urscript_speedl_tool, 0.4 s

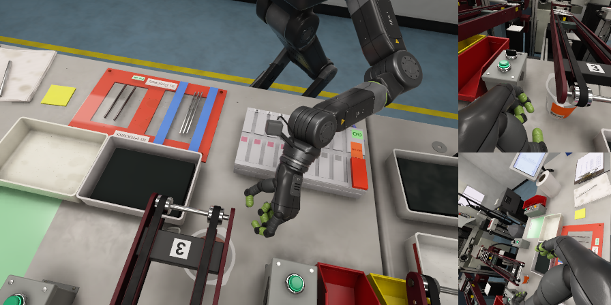R -40 151 710, 25 19 -95, -90 40 -15, 96, tips 15 -12 123, 21 106 124, 4 106 125, -13 107 122, -28 104 102. L 72 552 207, -64 76 -13, -23 -3 97, 16, tips 17 -25 107, 17 -69 108, 6 -44 74, -10 -40 66, -22 -39 59. Camera 641, 5 83 55, 100 -5 0

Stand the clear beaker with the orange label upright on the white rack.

speedl(in_tool([0.000, 0.000, 0.000, 0.00, 0.00, 0.00]), a=5) # right
rq_move(0) # right
set_thumb([0.000, 0.000, 0.000]) # right
set_index([0.000, 0.000, 0.000]) # right
set_middle([0.000, 0.000, 0.000]) # right
set_ring([0.000, 0.000, 0.000]) # right
set_little([0.000, 0.000, 0.000]) # right
speedl(in_tool([0.011, -0.008, 0.019, 0.48, 0.29, -0.42]), a=5) # left
rq_move(214) # left
set_thumb([0.000, 0.000, 0.000]) # left
set_index([0.000, 0.000, 0.000]) # left
set_middle([0.000, 0.000, 0.000]) # left
set_ring([0.000, 0.000, 0.000]) # left
set_little([0.000, 0.000, 0.000]) # left
